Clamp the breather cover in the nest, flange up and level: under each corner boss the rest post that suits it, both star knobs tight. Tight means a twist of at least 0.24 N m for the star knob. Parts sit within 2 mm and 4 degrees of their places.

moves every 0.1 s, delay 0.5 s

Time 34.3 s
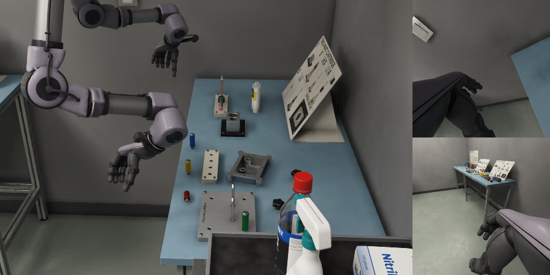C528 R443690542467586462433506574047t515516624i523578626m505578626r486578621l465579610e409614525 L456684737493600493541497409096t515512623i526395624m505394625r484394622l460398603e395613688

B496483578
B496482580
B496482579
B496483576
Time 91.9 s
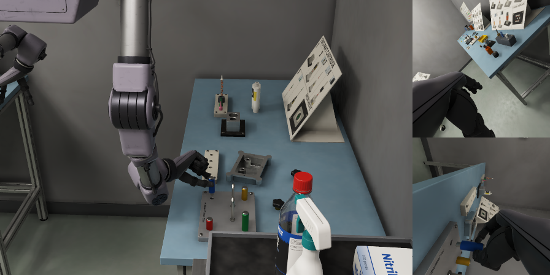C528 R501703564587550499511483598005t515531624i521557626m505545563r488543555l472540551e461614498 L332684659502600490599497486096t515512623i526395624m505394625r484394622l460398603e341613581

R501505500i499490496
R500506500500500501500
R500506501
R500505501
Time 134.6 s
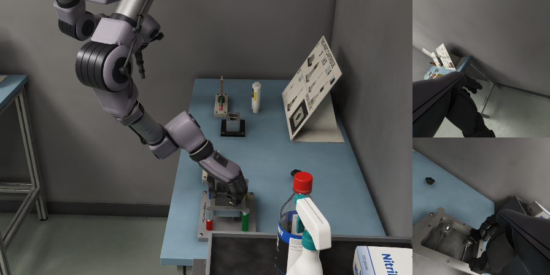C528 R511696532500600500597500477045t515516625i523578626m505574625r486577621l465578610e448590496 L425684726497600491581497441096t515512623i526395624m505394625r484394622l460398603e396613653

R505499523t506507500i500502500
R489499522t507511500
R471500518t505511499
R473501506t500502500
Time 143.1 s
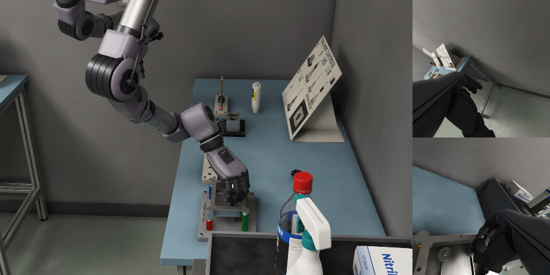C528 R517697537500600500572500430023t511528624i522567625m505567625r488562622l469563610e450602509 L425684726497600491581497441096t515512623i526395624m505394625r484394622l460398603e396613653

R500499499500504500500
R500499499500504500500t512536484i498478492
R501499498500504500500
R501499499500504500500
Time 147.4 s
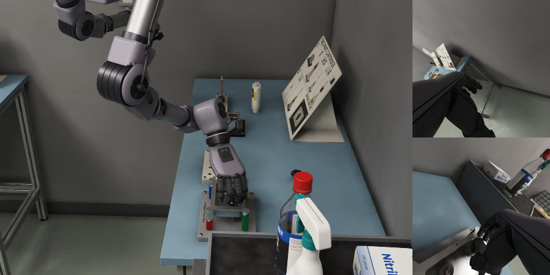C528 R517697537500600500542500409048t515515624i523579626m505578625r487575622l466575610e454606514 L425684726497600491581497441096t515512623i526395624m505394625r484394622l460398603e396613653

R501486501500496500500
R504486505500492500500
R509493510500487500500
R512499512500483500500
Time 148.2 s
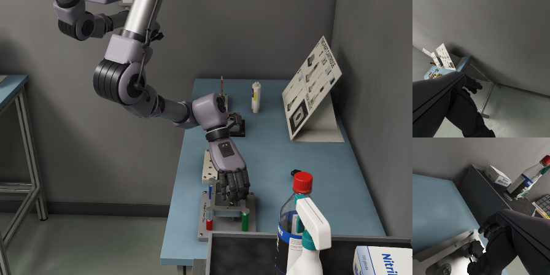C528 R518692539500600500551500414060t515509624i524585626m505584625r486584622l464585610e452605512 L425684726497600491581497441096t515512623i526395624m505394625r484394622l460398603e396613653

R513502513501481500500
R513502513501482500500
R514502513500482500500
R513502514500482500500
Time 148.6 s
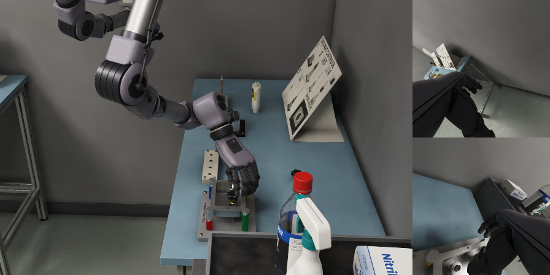C528 R523692545500600500572500431060t515509624i524585626m505584625r486584622l464585610e454606512 L425684726497600491581497441096t515512623i526395624m505394625r484394622l460398603e396613653

R513501514501482500500
R513501513501482500500
R513502513500482500500
R513502514500482499500
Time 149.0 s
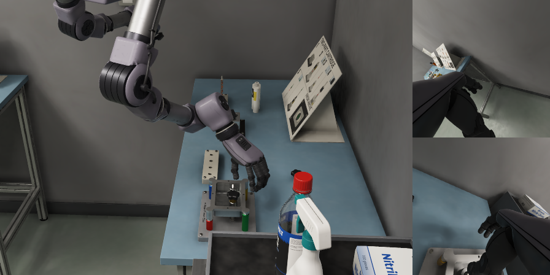C528 R530693551500600500590500457060t515509624i524585626m505584625r486584622l464585610e457606511 L425684726497600491581497441096t515512623i526395624m505394625r484394622l460398603e396613653

R513501514501482500500
R512501513500482500500
R513501513500482500500
R513502513501482500500
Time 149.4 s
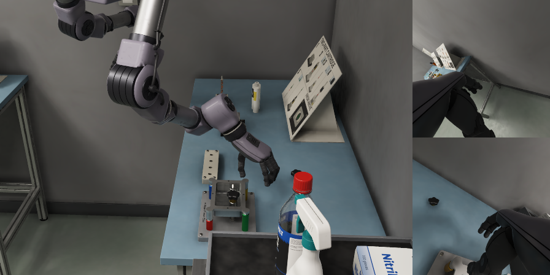C528 R536694557500600500599500484060t515509624i524585626m505584625r486584622l464585610e462607510 L425684726497600491581497441096t515512623i526395624m505394625r484394622l460398603e396613653

R513501513501482500500
R512501513500482500500
R513502514500482500500
R514502514500483500500
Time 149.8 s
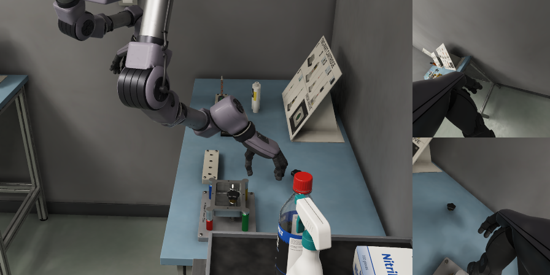C528 R541695563500600500600500508060t515509624i524585626m505584625r486584622l464585610e468608509 L425684726497600491581497441096t515512623i526395624m505394625r484394622l460398603e396613653

R513501513500483500500
R513501514500481500500
R513501513500482500500
R513501514500482500500
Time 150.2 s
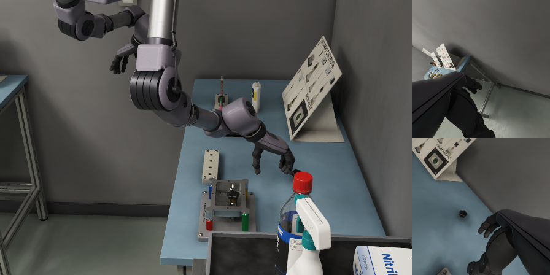C528 R546696569500600500593500536060t515509624i524585626m505584625r486584622l464585610e475609509 L425684726497600491581497441096t515512623i526395624m505394625r484394622l460398603e396613653

R512501513500482500500
R513501513500481500500
R513502513500482500500
R513502513500482500500
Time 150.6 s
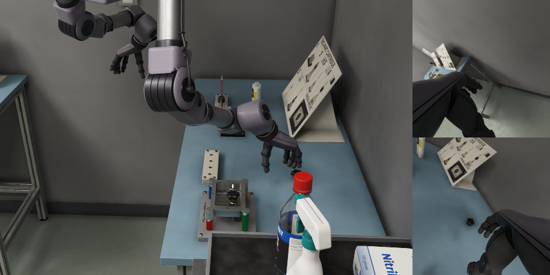C528 R553697576500600500578500562060t515509624i524585626m505584625r486584622l464585610e483610510 L425684726497600491581497441096t515512623i526395624m505394625r484394622l460398603e396613653

R513501514500482500500
R513501514500482501500
R513501513500482501500
R514501513500481500500
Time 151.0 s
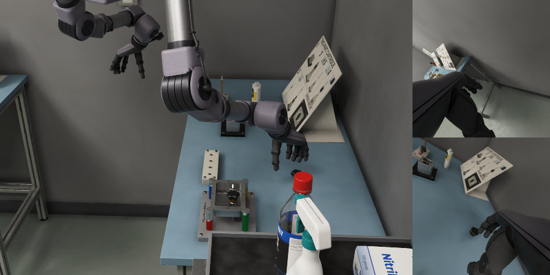C528 R558697582500600500558500582060t515509624i524585626m505584625r486584622l464585610e492611513 L425684726497600491581497441096t515512623i526395624m505394625r484394622l460398603e396613653

R513502513500481500500
R512504513500482500500
R511507512500482500500
R509513509500483500500
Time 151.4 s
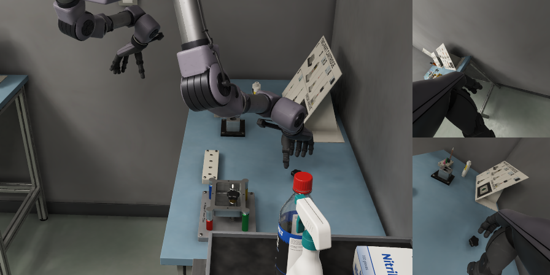C528 R564698588500600500533500594060t515509624i524585626m505584625r486584622l464585610e504611518 L425684726497600491581497441096t515512623i526395624m505394625r484394622l460398603e396613653

R506520505500484500500
R503521503500486500500
R501517502500490500500
R500511500499494500500
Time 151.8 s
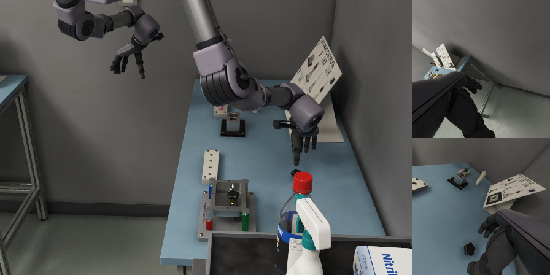C528 R569700593500600500509500600060t515509624i524585626m505584625r486584622l464585610e514612528 L425684726497600491581497441096t515512623i526395624m505394625r484394622l460398603e396613653

hold
R500500499500500500500
R500500499
hold
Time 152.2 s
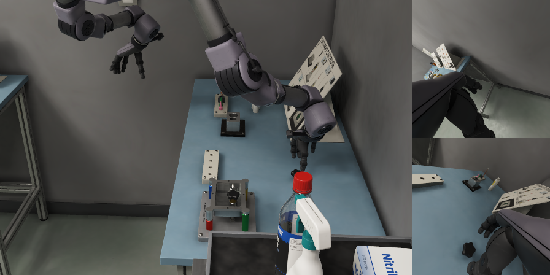C528 R571708595500600501485499599060t515509624i524585626m505584625r486584622l464585610e521612542 L425684726497600491581497441096t515512623i526395624m505394625r484394622l460398603e396613653

Rt500501500i500501500l500501500
R499505501t500504500i500497500m500496500r500496500l501497500
R497512502500499500500t500508500i499494500m500493500r501493500l501494500
R497516503t500510500i499490500m500490500r501490500l502491500
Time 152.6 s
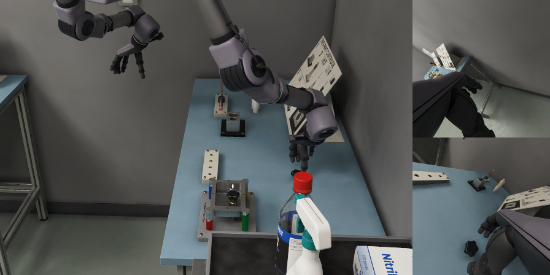C528 R571710595500600500483500599060t515509624i524585626m505584625r486584622l464585610e521611543 L425684726497600491581497441096t515512623i526395624m505394625r484394622l460398603e396613653

R498516502t500511500i499490500m500489500r501490500l502491499
R499511500t500510500i499489500m500489500r501489500l502491500
Rt500509500i499489500m500489500r501489500l502491500
Rt500510500i499489500m500489500r501494499l502490500
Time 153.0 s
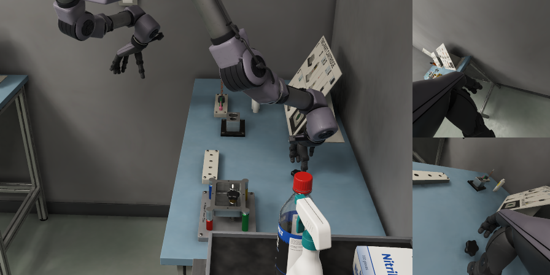C528 R571712595500600500483500598053t515513624i524582626m505581625r486580622l465581610e522611546 L425684726497600491581497441096t515512623i526395624m505394625r484394622l460398603e396613653

Rt500501500i500497499m500499500r501494499l501495500
Rt501506498i500496498m500500498l501495500
Rt501514496i500494498m500498498
Rt502518495i499491498m500496499
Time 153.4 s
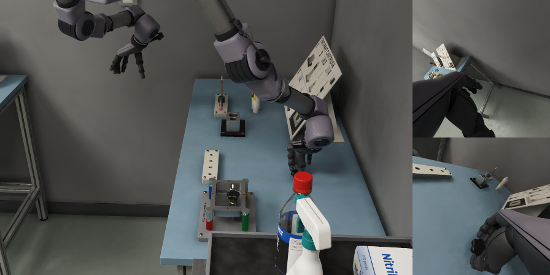C528 R570717596500600500482500598027t515525624i522568626m505567626r487567622l467570610e525610554 L425684726497600491581497441096t515512623i526395624m505394625r484394622l460398603e396613653

Rt502516496m500495499
Rt502516496i499488497m500493498r500498500l500498500
hold
hold
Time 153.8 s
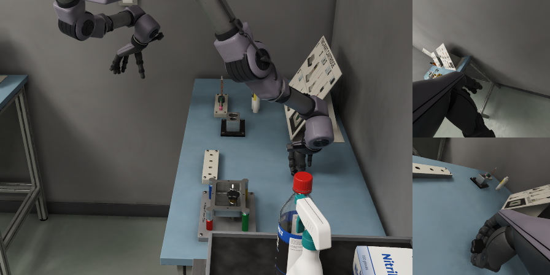C528 R570717596500600500482500598026t515525624i522566626m505566625r488561621l469563610e525610554 L425684726497600491581497441096t515512623i526395624m505394625r484394622l460398603e396613653

hold
hold
hold
R500494500500499500500
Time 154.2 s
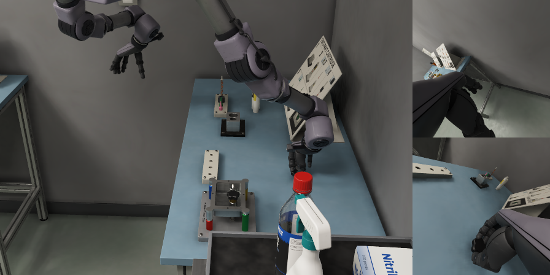C528 R570717596500600500482500598024t515527624i522566626m505566626r488559621l469560610e525610554 L425684726497600491581497441096t515512623i526395624m505394625r484394622l460398603e396613653

R500485499500497500500
R492478493500493500500
R482474485500488500500
R472477478500485500500
R467483474500483501500
R464486472500482501500
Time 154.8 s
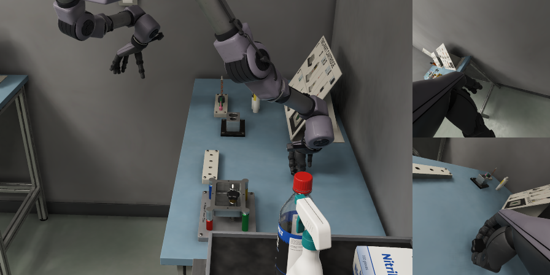C528 R570714596500600500480500598024t515527624i522566626m505566626r488559621l469560610e523611549 L425684726497600491581497441096t515512623i526395624m505394625r484394622l460398603e396613653

R465487472500482501500
R465488471500481501500
R466488472500482501500
R465487472500482501500
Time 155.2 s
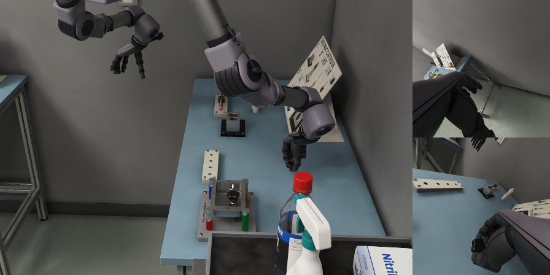C528 R559704587500600500460500592024t515527624i522566626m505566626r488559621l469560610e516611529 L425684726497599490581497441096t515512623i526395624m505394625r484394622l460398603e396613653

R465487472500482501500
R465488472500482501500
R466488472500482501500
R467488473500483501500
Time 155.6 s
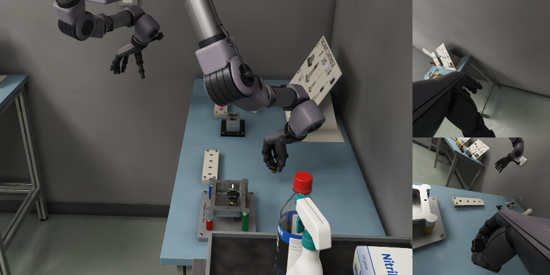C528 R544698575500600500436501577024t515527624i522566626m505566626r488559621l469560610e510607513 L425684726497600490581497441096t515512623i526395624m505394625r484394622l460398603e396613653

R469488474500484500500
R476495480500487500500
R485504489500492501500
R494507496500496501500
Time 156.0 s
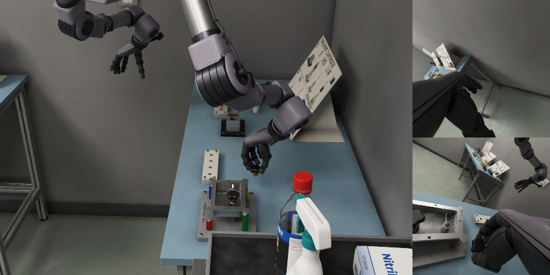C528 R530693564500600500420500560024t515527624i522566626m505566626r488559621l469560610e506600501 L425684726497599490581497441096t515512623i526395624m505394625r484394622l460398603e396613653

hold
hold
hold
hold
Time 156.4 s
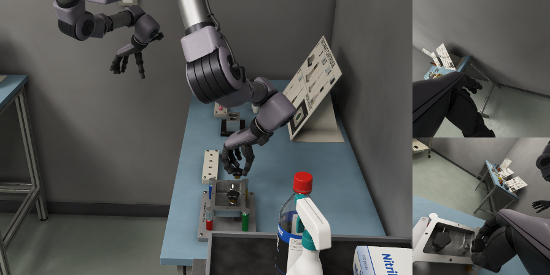C528 R519690554501600500409500541024t515527624i522566626m505566626r488559621l469560610e501596495 L425684726497599490581497441096t515512623i526395624m505394625r484394622l460398603e396613653

R499501500
R499504500501500500500
R499505500501500499500
R500505499501500499500
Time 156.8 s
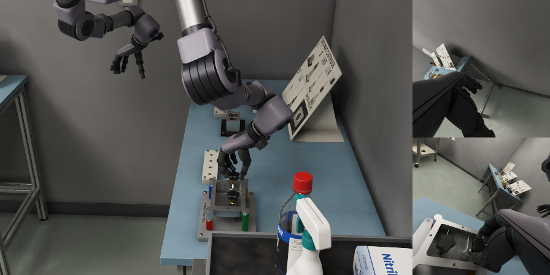C528 R518691553500600500408500539024t515527624i522566626m505566626r488559621l469560610e501597495 L425684726497600491581497441096t515512623i526395624m505394625r484394622l460398603e396613653

R500506499
R500506500
R500505501
R500504500
hold
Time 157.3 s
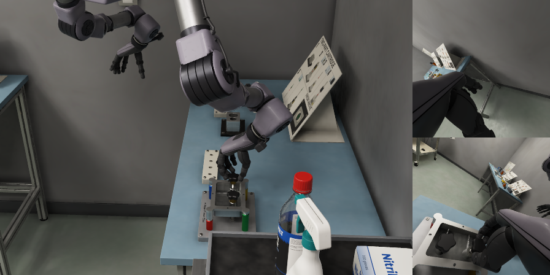C528 R517693553501600501408500539024t515527624i522566626m505566626r488559621l469560610e500598496 L425684726497600491581497441096t515512623i526395624m505394625r484394622l460398603e396613653

hold
R500500500
hold
hold
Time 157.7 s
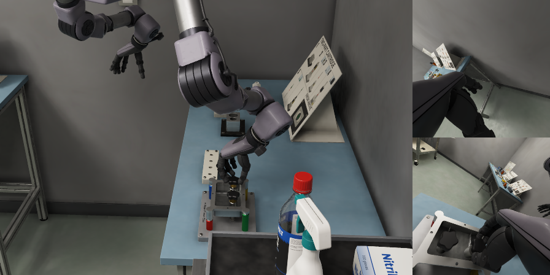C528 R518695553501600502408500539024t515526624i522566626m505565626r488559621l469560610e499599497 L425684726497600491581497441096t515512623i526395624m505394625r484394622l460398603e396613653

hold
Rt503514496i499491497m500495498
Rt501506499i500496499m500498499
Rt499500500i500501500m500501500
Rt500499500r500501500l500501500
Ri500501500m500501500r500502500
Rt500499500i500501500m500501500l500502500
Rt500498500i500502500m500502500r500503500l499503500
Rt500494500i501506500m500506500r499507500l499507500
Rt500493500i501508500m500508500r499511500l498508500
Rt500494500i501507500m500508500r499511500l497513500
Rr499510500l498511500
hold
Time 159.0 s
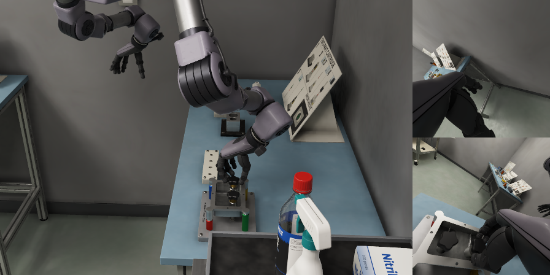C528 R518695553501600501408500539030t515524624i522569626m505568626r488561621l469562610e499599497 L425684726497600491581497441096t515512623i526395624m505394625r484394622l460398603e396613653

hold
hold
R500500499
R503500488499500500500
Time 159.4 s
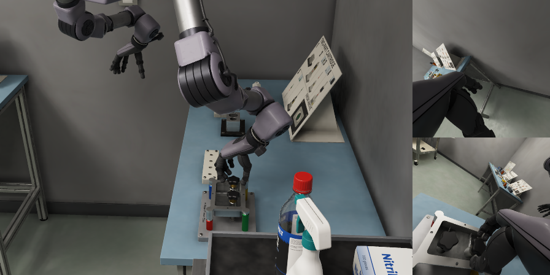C528 R517695553501600501408500539045t515517624i523577626m505576626r487573621l466574610e499599497 L425684726497600491581497441096t515512623i526395624m505394625r484394622l460398603e396613653

R507501474
R508501481499500501500
R506500499m500497499
R506500507m500495499
R508500511m500494499r500495500
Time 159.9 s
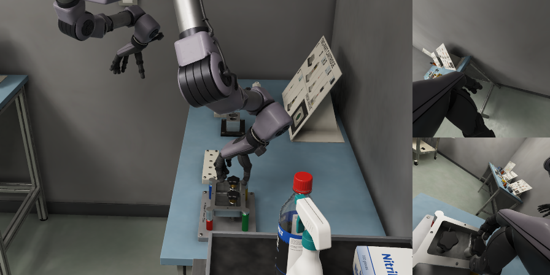C528 R518695551501600501408500539046t515516624i523577626m505578626r487577621l465578610e500598496 L424684726497600491581497441096t515512623i526395624m505394625r484394622l460398603e396613653

R509500513m500492499r500495500
R509500514m500490498r500498500
R508500513i500498499m500489498r500501500
R509500513i500495499m500490498
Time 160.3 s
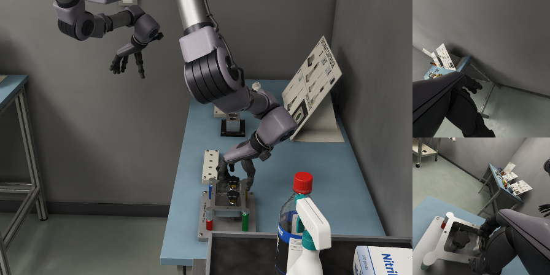C528 R520695548499600500408499539049t515516624i523577626m505582626r486580621l465578610e502597496 L424684726497600491581497441096t515512623i526395624m505394625r484394622l460398603e396613653

R509500512i499492499
R507500512i499490499m500502500
R490500509i499489499m500505501
R469500506
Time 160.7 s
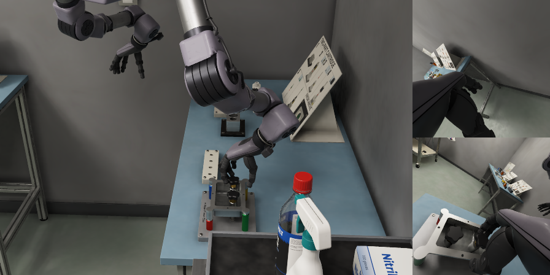C528 R522696553499600500408499539049t515516624i524583626m505577625r487576621l465578610e502600500 L424684726497600491581497441096t515512623i526395624m505394625r484394622l460398603e396613653

R467500497i500499500
R482500488i500503501
R490500482t502503500i500504501m500501500
R490500480t505506500
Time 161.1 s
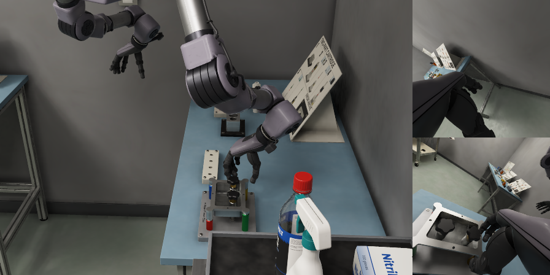C528 R524696557500600500408500539044t515516624i523577625m505573624r487577621l465578610e501603503 L425684726497600491581497441096t515512623i526395624m505394625r484394622l460398603e396613653

R504500478t507510500
R524500477t505511500
R527500487t501503500
R513500502t499499500
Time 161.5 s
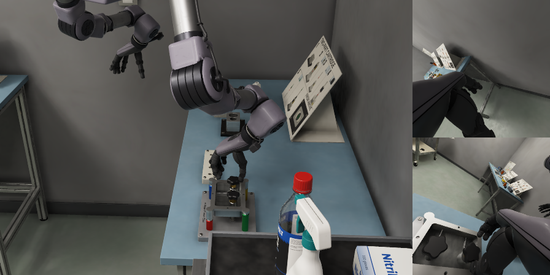C528 R513696554501600500408500539052t510509624i523576625m505577625r486577621l465578610e494601498 L425684726497600491581497441096t515512623i526395624m505394625r484394622l460398603e396613653

R507501511m500498500r501494500
R509500513t499498500m500497500r501493500
R509500513m500494500
R508500513500501499500t499499500m500491499r500499500
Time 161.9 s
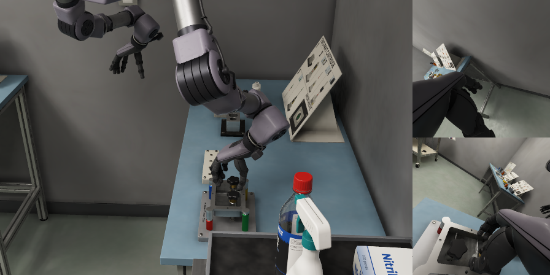C528 R519695546500600500408500539043t517519624i523577625m505578625r486582622l465578610e502596494 L425684726497600491581497441096t515512623i526395624m505394625r484394622l460398603e396613653

R508501514m500490499r500501500
R509501514m500491499
R509500513i499492500m500494499r500501500
R507500512i499491499m500501500
